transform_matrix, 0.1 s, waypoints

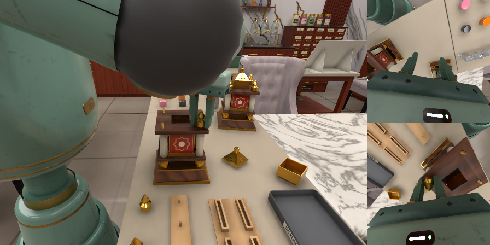R 399 -3 173, 0 -1 -100, -86 51 0, 25. L 364 332 250, 0 0 -100, 57 82 0, 54. Base. Camera 325 -437 386, 7 89 -44, 100 -7 2
right matrix: -0.505 -0.863 0.002 0.399 -0.863 0.505 -0.006 -0.003 0.004 -0.005 -1.000 0.173; gripper: 0.025
left matrix: -0.819 0.573 0.000 0.364 0.573 0.819 -0.003 0.332 -0.002 -0.002 -1.000 0.250; gripper: 0.054
base: 0.000 0.000 0.000

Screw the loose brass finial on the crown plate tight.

right matrix: -0.503 -0.864 0.003 0.400 -0.864 0.503 -0.005 -0.002 0.003 -0.005 -1.000 0.173; gripper: 0.040
left matrix: -0.828 0.561 -0.001 0.364 0.561 0.828 -0.002 0.331 -0.001 -0.002 -1.000 0.250
